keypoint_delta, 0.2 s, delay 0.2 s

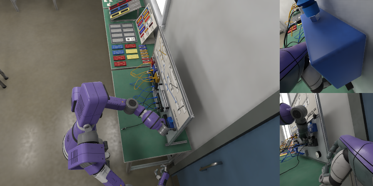R 267 1455 237, -26 50 82, 72 -47 51, 12, tips 18 28 106, 18 66 108, 6 43 74, -10 40 66. L 314 1425 549, 21 98 -3, 13 -6 -99, 1, tips 17 -35 106, 19 -56 107, 6 -45 63, -10 -44 56. Base. Camera 1576, 7 85 52, 100 -8 0

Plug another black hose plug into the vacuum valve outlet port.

R501501500497502498503498502t500500500m500500499r500500499 L504499501502500503504500494t506478485i505520484m500500500r500500500 B500500500
